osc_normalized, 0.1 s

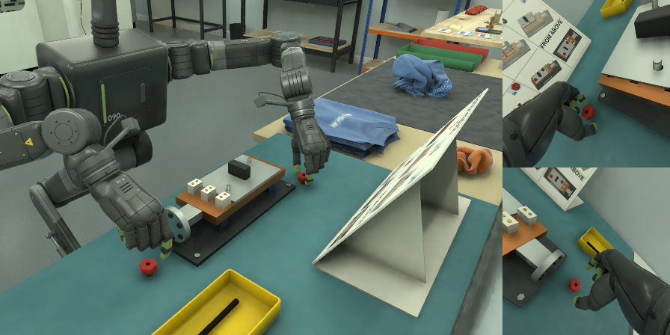R 525 -260 915, 0 0 -100, 98 20 0, 42, tips 15 8 124, 15 86 125, 6 44 74, -10 40 66, -22 39 60. L 555 180 871, 0 0 -100, -87 49 0, 26, tips 15 -19 124, 15 -75 125, 6 -43 74, -10 -40 66, -21 -39 60. Base. Camera 991 -547 1375, -55 67 -50, 76 65 2

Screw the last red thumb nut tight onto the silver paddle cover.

[0.001, -0.011, -0.057, 0.001, -0.001, -0.017, 0.31, 0.000, -0.017, 0.000, 0.000, 0.000, 0.000, 0.000, 0.000, 0.000, 0.000, 0.000, 0.000, 0.000, 0.000, 0.000, 0.000, 0.000, 0.000, 0.000, 0.000, 0.000, 0.79, 0.000, -0.021, 0.000, 0.000, 0.026, 0.000, 0.000, 0.000, 0.000, 0.000, 0.000, 0.000, 0.000, 0.000, 0.000, 0.000, 0.000, 0.000]
